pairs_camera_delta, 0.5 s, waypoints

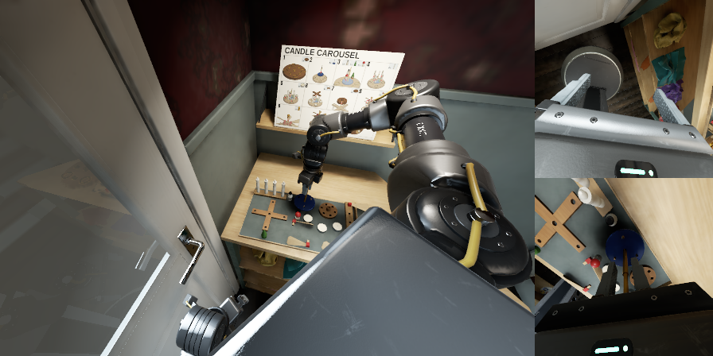R 167 48 813, 0 69 73, 61 -57 54, 26. L -111 407 563, 9 49 87, 72 -64 28, 110. Base. Head -38 47. Camera 749, 0 -69 -73

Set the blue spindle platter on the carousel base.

R: position x=+0 y=+0 z=+1 rotation rx=+0.1 ry=-0.1 rz=+0.0 grip=-26 | L: position x=+0 y=+0 z=+0 | base forward=+0 left=+0 turn_left=+0.0
